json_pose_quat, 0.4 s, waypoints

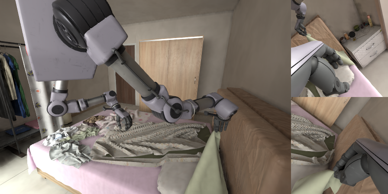R 695 -267 1012, 14 7 -99, 88 45 16, 0, tips 13 38 123, 20 48 125, 5 50 127, -11 47 122, -28 49 110. L 286 153 956, 1 -16 -99, -37 91 -16, 44, tips 15 -17 125, 23 -76 125, 5 -76 125, -13 -76 121, -34 -77 109. Base. Camera -28 -559 1380, 56 79 -25, 82 -57 1
{"right": {"position": [0.695, -0.267, 1.012], "rotation": [0.041, 0.519, 0.851, 0.066], "gripper": 0.000, "thumb": [0.013, 0.038, 0.123], "index": [0.020, 0.048, 0.125], "middle": [0.005, 0.050, 0.127], "ring": [-0.011, 0.047, 0.122], "little": [-0.028, 0.049, 0.110]}, "left": {"position": [0.286, 0.153, 0.956], "rotation": [0.010, 0.190, -0.978, 0.082], "gripper": 0.044, "thumb": [0.015, -0.017, 0.125], "index": [0.023, -0.076, 0.125], "middle": [0.005, -0.076, 0.125], "ring": [-0.013, -0.076, 0.121], "little": [-0.034, -0.077, 0.109]}, "base": [0.000, 0.000, 0.000]}

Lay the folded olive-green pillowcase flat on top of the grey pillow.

{"right": {"position": [0.695, -0.267, 1.013], "thumb": [0.019, 0.069, 0.109], "index": [0.019, 0.029, 0.115], "middle": [0.005, 0.037, 0.120], "ring": [-0.011, 0.048, 0.122], "little": [-0.029, 0.049, 0.109]}, "left": {"position": [0.286, 0.153, 0.957], "index": [0.023, -0.077, 0.125], "middle": [0.005, -0.075, 0.125], "ring": [-0.014, -0.076, 0.121], "little": [-0.035, -0.077, 0.109]}}
